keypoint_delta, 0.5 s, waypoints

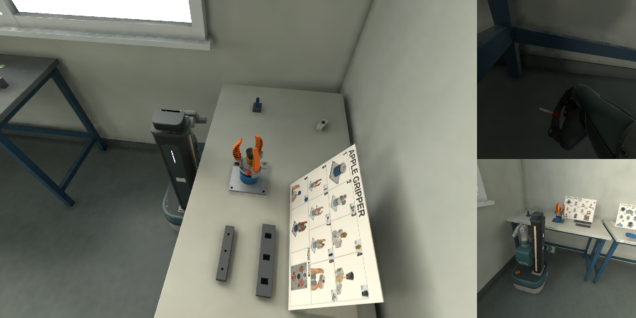R 262 1583 929, 20 91 35, 86 0 -51, 3, tips 18 33 106, 19 58 108, 7 44 68, -10 42 60, -22 40 54. Base. Camera 1653, -1 79 61, 100 1 0

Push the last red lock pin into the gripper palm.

R542354490504499498496499503t500502499i501497498m500500499r500500500l500500500 B500500500
